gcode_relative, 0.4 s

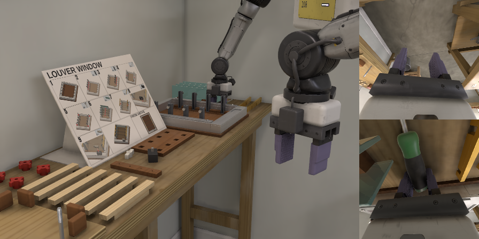R 192 -654 17, 3 4 -100, -84 55 0, 31. L 266 400 200, 0 1 -100, -57 82 1, 52. Base. Camera 527 1003 453, -10 -95 -28, -99 10 0

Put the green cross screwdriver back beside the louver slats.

T1 G91 G1 X0.1 Y0.3 Z-0.4 A0.0 B0.0 C0.0 S43.2
